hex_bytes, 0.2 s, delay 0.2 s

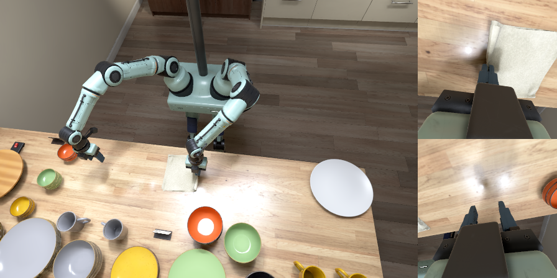R -620 1024 482, 0 100 0, -98 0 20, 50. L -125 1101 426, -4 99 -10, -99 -2 16, 3. Camera 1143, -6 87 49, 100 6 0

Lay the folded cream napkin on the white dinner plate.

7A17FA7B68008008007907F15A97F67FF7CF7FFFFF
